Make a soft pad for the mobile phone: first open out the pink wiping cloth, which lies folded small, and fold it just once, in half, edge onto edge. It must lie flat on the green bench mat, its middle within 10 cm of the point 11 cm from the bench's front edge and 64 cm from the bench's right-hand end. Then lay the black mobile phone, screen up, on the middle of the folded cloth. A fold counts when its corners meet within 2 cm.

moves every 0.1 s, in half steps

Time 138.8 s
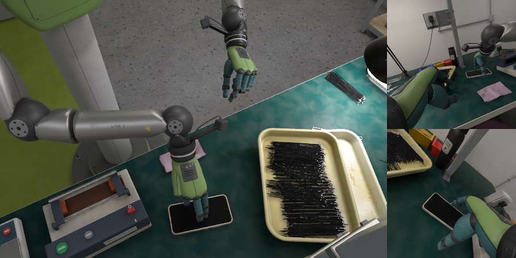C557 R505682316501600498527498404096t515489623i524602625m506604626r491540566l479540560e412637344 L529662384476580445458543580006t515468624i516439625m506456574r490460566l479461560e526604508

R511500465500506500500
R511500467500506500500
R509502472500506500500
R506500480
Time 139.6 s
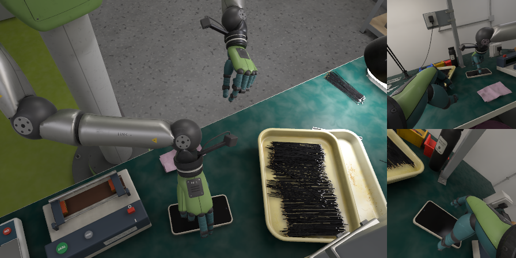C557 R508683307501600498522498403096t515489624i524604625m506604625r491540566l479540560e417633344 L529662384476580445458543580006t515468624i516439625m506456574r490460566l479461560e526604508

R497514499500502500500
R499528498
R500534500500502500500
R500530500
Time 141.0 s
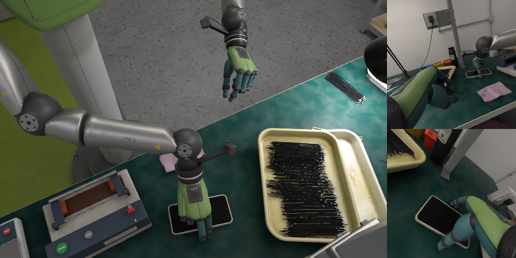C557 R508692307500600499520499402096t515489624i524604625m506604625r491540566l479540560e418634346 L529662384476580445458543580006t515468624i516439625m506456574r490460566l479461560e526604508

R500500500
hold
hold
hold
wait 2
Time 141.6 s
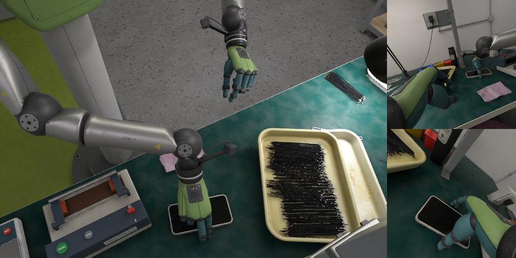C557 R508692307500600499520499402096t515489624i524604625m506605625r491540566l479540560e418634346 L529662384476580445458543580006t515468624i516439625m506456574r490460566l479461560e526604508

R499500498t500503501i500495501m500497500
Rt500509501i500489501m500491500
Rt500512501i500487500m500488500
Rt500511500i500490500m500488500
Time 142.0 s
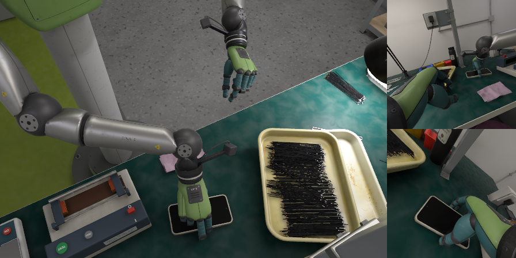C557 R508692307500600499520499402081t515498625i524593626m506597625r491540566l479540560e418634346 L529662384476580445458543580006t515468624i516439625m506456574r490460566l479461560e526604508

Rt500509500i500491500m500488500
R500502500t500502500i500498500m500499500
R501504502t500511501i499493500m500497500r499500498l500500498
Rt501522501i499489501m500493500r500500497
Rt501524501i499488501m500492500r500500497l501500497
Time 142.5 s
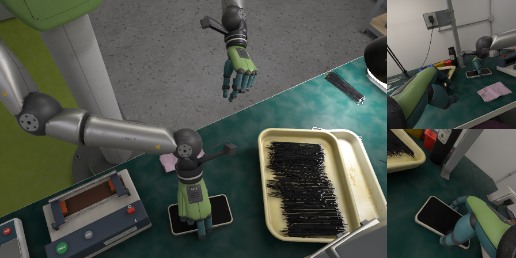C557 R508692306500600499520499402076t515500625i523591625m506592625r490540565l479540558e418634346 L529662384476580445458543580006t515468624i516439625m506456574r490460566l479461560e526604508

Rt502525499i499486500m500489499r500500497
Rt502524499r500500497l501500498
Rr500500497l500500498
Rr500500497l500500498
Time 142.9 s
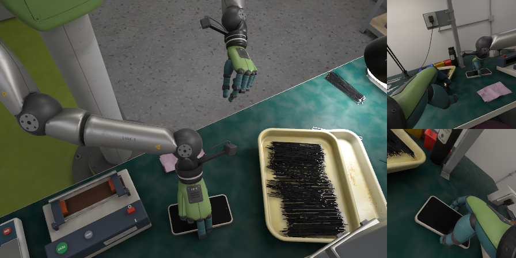C557 R508692307500600499520499402075t515501625i523591625m506591625r490540561l479540555e418634346 L529662384476580445458543580006t515468624i516439625m506456574r490460566l479461560e526604508

hold
Rr500501497l500501498
hold
hold
Rr499501499l500501498
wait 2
R500498500r500502499
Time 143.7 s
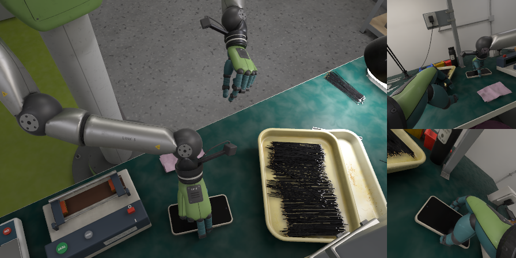C557 R508692307500600499520499402075t515501625i523591625m506591625r490542557l478542551e418634346 L529662384476580445458543580006t515468624i516439625m506456574r490460566l479461560e526604508

R498492501
R500482500
R499472503
R495468513500496500500
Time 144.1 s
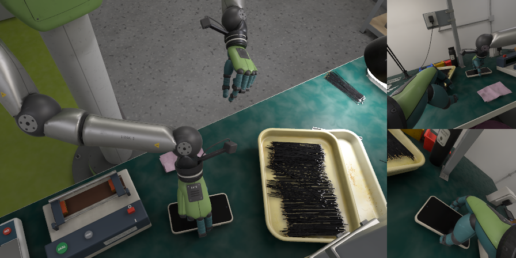C557 R508689307500600499520499402074t515501625i523591625m506591625r490543556l478542551e418634346 L529662384476580445458543580006t515468624i516439625m506456574r490460566l479461560e526604508

R491470530500494500500
R486480552500490500500
R480490568500488500500
R476498574500486500500
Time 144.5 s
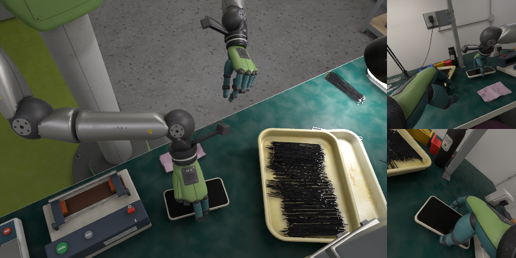C557 R504684317500600499527499404074t515501625i523591625m506591625r490543556l478542551e412638347 L529662384476580445458543580006t515468624i516439625m506456574r490460566l479461560e526604508

R478498575500486500500e467524510
R478498575500486500500e472520510
R477498576501486502500e473520514
R477498578501486502500e477520517
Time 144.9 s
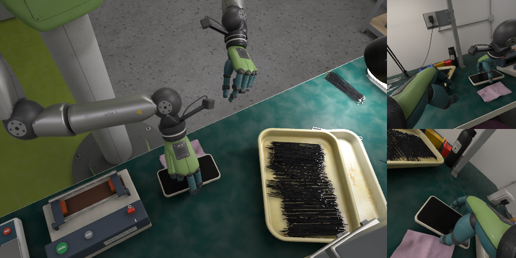C557 R500684334500600499537499407074t515501625i523591625m506591625r490543556l478542551e405643349 L529662384476580445458543580006t515468624i516439625m506456574r490460566l479461560e526604508

R479498572500488500500e479518516
R480502568502488499500
R482506558503490501500
R489512535501494502500
